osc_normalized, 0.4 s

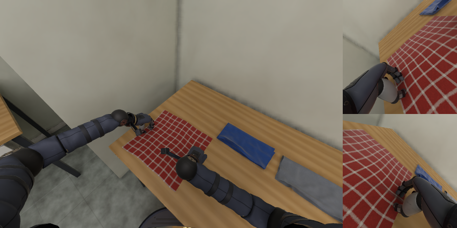R 387 -97 16, 3 -2 -100, 84 -54 3, 22, tips 15 29 124, 24 66 125, 6 66 125, -10 40 66, -21 39 60. L 563 133 15, 2 -2 -100, -72 69 -3, 21, tips 15 -29 124, 24 -65 125, 7 -66 125, -10 -40 66, -21 -39 60. Base. Head 0 50. Camera 126 0 671, 64 0 -77, 0 -100 0

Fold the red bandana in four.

[0.000, 0.000, 0.000, 0.000, 0.000, 0.000, 0.78, -0.001, 0.072, -0.006, -0.003, -0.041, -0.003, 0.000, -0.039, 0.001, 0.000, 0.000, 0.000, 0.000, 0.000, 0.000, 0.000, 0.000, 0.000, 0.000, 0.000, 0.000, 0.78, 0.000, -0.054, -0.002, 0.000, 0.039, 0.000, 0.000, 0.032, 0.000, 0.000, 0.000, 0.000, 0.000, 0.000, 0.000, 0.000, 0.000, 0.000, 0.000, 0.000]
